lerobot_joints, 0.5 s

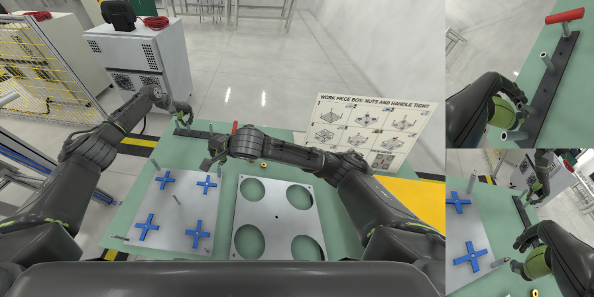R joints 58 24 -69 124 35 -88 51, 404 16 141, 5 1 -100, 83 55 5, 19, tips 15 30 124, 24 64 125, 6 65 125, -10 40 66, -21 39 60. L joints 68 25 -60 48 82 -59 -35, 663 179 83, -1 -1 -100, -68 73 0, 11, tips 15 -32 125, 24 -57 126, 7 -58 126, -10 -40 66, -21 -39 59. Torso joints 428. Base. Head 0 52. Camera 99 1 590, 62 0 -79, 0 -100 0
{"right_j1.pos": 58.0, "right_j2.pos": 24.3, "right_j3.pos": -68.8, "right_j4.pos": 124.1, "right_j5.pos": 35.5, "right_j6.pos": -87.7, "right_j7.pos": 50.8, "right_grip.pos": 20, "right_thumb_x.pos": 15.4, "right_thumb_y.pos": 29.7, "right_thumb_z.pos": 124.0, "right_index_x.pos": 23.7, "right_index_y.pos": 63.8, "right_index_z.pos": 124.9, "right_middle_x.pos": 6.3, "right_middle_y.pos": 64.6, "right_middle_z.pos": 125.4, "right_ring_x.pos": -9.7, "right_ring_y.pos": 40.2, "right_ring_z.pos": 65.6, "right_little_x.pos": -21.4, "right_little_y.pos": 38.8, "right_little_z.pos": 59.5, "left_j1.pos": 67.8, "left_j2.pos": 25.0, "left_j3.pos": -59.8, "left_j4.pos": 48.0, "left_j5.pos": 82.5, "left_j6.pos": -59.4, "left_j7.pos": -34.8, "left_grip.pos": 11, "left_thumb_x.pos": 15.3, "left_thumb_y.pos": -32.3, "left_thumb_z.pos": 124.6, "left_index_x.pos": 23.6, "left_index_y.pos": -57.4, "left_index_z.pos": 125.8, "left_middle_x.pos": 6.7, "left_middle_y.pos": -58.4, "left_middle_z.pos": 125.8, "left_ring_x.pos": -10.1, "left_ring_y.pos": -40.2, "left_ring_z.pos": 65.8, "left_little_x.pos": -21.0, "left_little_y.pos": -39.3, "left_little_z.pos": 59.4, "t1.pos": 428.0, "forward.pos": 0.0, "left.pos": 0.0, "turn_left.pos": 0.0, "pan.pos": 0.0, "tilt.pos": 51.7}

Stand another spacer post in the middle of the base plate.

{"right_j1.pos": 58.0, "right_j2.pos": 24.3, "right_j3.pos": -68.8, "right_j4.pos": 124.1, "right_j5.pos": 35.5, "right_j6.pos": -87.7, "right_j7.pos": 50.8, "right_grip.pos": 20, "right_thumb_x.pos": 15.4, "right_thumb_y.pos": 29.1, "right_thumb_z.pos": 124.1, "right_index_x.pos": 23.6, "right_index_y.pos": 63.1, "right_index_z.pos": 124.9, "right_middle_x.pos": 6.4, "right_middle_y.pos": 64.3, "right_middle_z.pos": 125.5, "right_ring_x.pos": -9.7, "right_ring_y.pos": 40.3, "right_ring_z.pos": 65.8, "right_little_x.pos": -21.0, "right_little_y.pos": 39.1, "right_little_z.pos": 59.6, "left_j1.pos": 68.4, "left_j2.pos": 25.5, "left_j3.pos": -59.7, "left_j4.pos": 49.3, "left_j5.pos": 82.2, "left_j6.pos": -60.2, "left_j7.pos": -33.6, "left_grip.pos": 0, "left_thumb_x.pos": 16.1, "left_thumb_y.pos": -46.4, "left_thumb_z.pos": 119.5, "left_index_x.pos": 22.5, "left_index_y.pos": -48.9, "left_index_z.pos": 123.0, "left_middle_x.pos": 5.8, "left_middle_y.pos": -50.9, "left_middle_z.pos": 121.9, "left_ring_x.pos": -10.1, "left_ring_y.pos": -40.2, "left_ring_z.pos": 60.4, "left_little_x.pos": -20.3, "left_little_y.pos": -40.4, "left_little_z.pos": 55.1, "t1.pos": 428.1, "forward.pos": 0.0, "left.pos": 0.0, "turn_left.pos": 0.0, "pan.pos": 0.0, "tilt.pos": 51.7}
